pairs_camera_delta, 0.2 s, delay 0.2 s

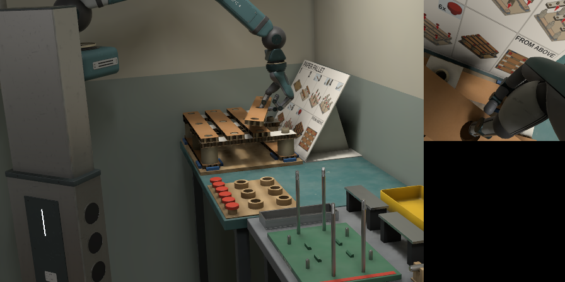R 189 -98 1997, -50 80 33, 85 53 0, 8, tips 19 18 127, 20 43 114, 5 40 64. Base. Camera 563, -6 -97 -25

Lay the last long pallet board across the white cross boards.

position x=+43 y=-12 z=+83 rotation rx=-1.3 ry=-16.5 rz=-5.4 grip=-8 thumb thumb_x=+0 thumb_y=+4 thumb_z=+0 index index_x=+0 index_y=-3 index_z=-1 middle middle_x=+0 middle_y=+0 middle_z=+0 | base forward=+0 left=+0 turn_left=+0.0
